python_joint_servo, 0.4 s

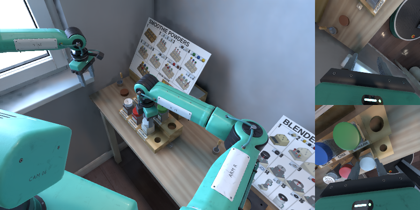R joints 82 18 -87 97 -98 91 -57, 554 2 910, 1 0 -100, -71 -70 0, 46. L joints 118 49 -124 96 -73 76 130, 615 330 991, 0 0 -100, -100 -1 0, 62. Torso joints 606. Base. Camera 64 -219 1624, 62 22 -75, 36 -93 2
right.servo_j([1.434, 0.322, -1.519, 1.689, -1.707, 1.590, -0.991])
right.gripper.move(0.046)
left.servo_j([2.052, 0.861, -2.163, 1.671, -1.281, 1.328, 2.269])
left.gripper.move(0.062)
torso.move(0.606)
base.move(0.000, 0.000, 0.000)

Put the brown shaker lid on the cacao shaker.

right.servo_j([1.436, 0.322, -1.517, 1.690, -1.704, 1.593, -0.990])
right.gripper.move(0.057)
